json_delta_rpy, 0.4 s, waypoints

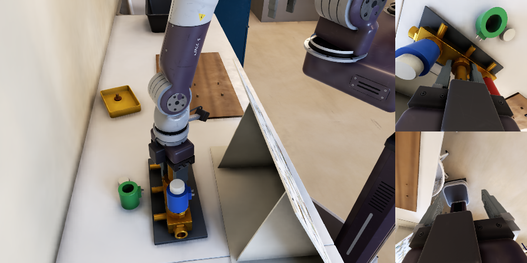R 453 -145 217, 0 0 -100, 0 -100 0, 94. L 158 560 57, 0 -1 -100, 100 -8 0, 44. Base. Camera -235 828 571, 59 -51 -63, -64 -77 2

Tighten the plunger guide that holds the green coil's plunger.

{"right": {"rotation": {"roll": 0.1, "pitch": 0.0, "yaw": 0.0}}, "left": {"position": {"x": 0.2, "y": -0.1, "z": -0.2}, "rotation": {"roll": 0.6, "pitch": -0.1, "yaw": -49.0}, "grip": 0.36}, "base": {"forward": 0.1, "left": 0.0, "turn_left": 0.0}}
